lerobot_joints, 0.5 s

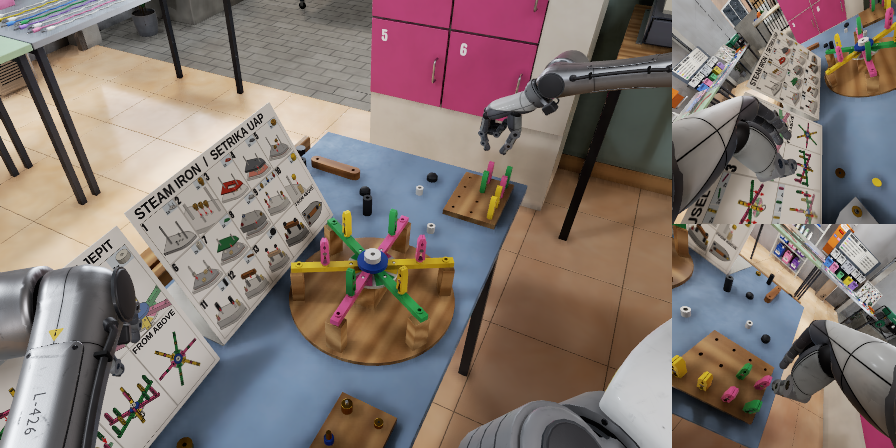R joints 95 67 -106 83 117 -33 -9, 766 -351 116, 0 0 -100, 83 55 0, 10, tips 15 32 134, 16 69 136, 7 47 80, -11 43 71. L joints 110 120 -103 119 110 -56 -7, 484 532 243, 0 0 -100, -92 40 0, 32, tips 15 -27 134, 25 -75 135, 7 -75 135, -11 -44 71. Torso joints 625. Base. Camera -8 464 804, 68 -34 -66, -46 -89 -2
{"right_j1.pos": 95.4, "right_j2.pos": 66.9, "right_j3.pos": -106.1, "right_j4.pos": 82.9, "right_j5.pos": 116.5, "right_j6.pos": -33.0, "right_j7.pos": -9.4, "right_grip.pos": 10, "right_thumb_x.pos": 15.5, "right_thumb_y.pos": 31.9, "right_thumb_z.pos": 134.0, "right_index_x.pos": 16.3, "right_index_y.pos": 69.3, "right_index_z.pos": 135.8, "right_middle_x.pos": 6.7, "right_middle_y.pos": 47.1, "right_middle_z.pos": 80.1, "right_ring_x.pos": -10.8, "right_ring_y.pos": 43.4, "right_ring_z.pos": 71.2, "left_j1.pos": 110.4, "left_j2.pos": 119.7, "left_j3.pos": -103.3, "left_j4.pos": 118.7, "left_j5.pos": 109.7, "left_j6.pos": -55.6, "left_j7.pos": -6.6, "left_grip.pos": 31, "left_thumb_x.pos": 14.6, "left_thumb_y.pos": -26.5, "left_thumb_z.pos": 134.2, "left_index_x.pos": 25.3, "left_index_y.pos": -74.8, "left_index_z.pos": 135.1, "left_middle_x.pos": 6.7, "left_middle_y.pos": -75.2, "left_middle_z.pos": 135.4, "left_ring_x.pos": -10.8, "left_ring_y.pos": -43.6, "left_ring_z.pos": 71.4, "t1.pos": 624.8, "forward.pos": 0.0, "left.pos": 0.0, "turn_left.pos": 0.0}

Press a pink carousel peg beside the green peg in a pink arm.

{"right_j1.pos": 91.9, "right_j2.pos": 65.6, "right_j3.pos": -106.5, "right_j4.pos": 83.0, "right_j5.pos": 114.0, "right_j6.pos": -29.1, "right_j7.pos": -8.3, "right_grip.pos": 10, "right_thumb_x.pos": 15.5, "right_thumb_y.pos": 31.8, "right_thumb_z.pos": 134.1, "right_index_x.pos": 16.2, "right_index_y.pos": 68.9, "right_index_z.pos": 134.9, "right_middle_x.pos": 6.2, "right_middle_y.pos": 47.4, "right_middle_z.pos": 79.7, "right_ring_x.pos": -10.8, "right_ring_y.pos": 43.6, "right_ring_z.pos": 71.2, "left_j1.pos": 110.3, "left_j2.pos": 119.7, "left_j3.pos": -103.4, "left_j4.pos": 118.7, "left_j5.pos": 109.6, "left_j6.pos": -55.4, "left_j7.pos": -6.6, "left_grip.pos": 31, "left_thumb_x.pos": 14.4, "left_thumb_y.pos": -25.8, "left_thumb_z.pos": 134.2, "left_index_x.pos": 25.3, "left_index_y.pos": -74.0, "left_index_z.pos": 135.1, "left_middle_x.pos": 6.7, "left_middle_y.pos": -75.6, "left_middle_z.pos": 135.4, "left_ring_x.pos": -10.8, "left_ring_y.pos": -43.6, "left_ring_z.pos": 71.5, "t1.pos": 626.5, "forward.pos": -0.1, "left.pos": 0.2, "turn_left.pos": 0.0}
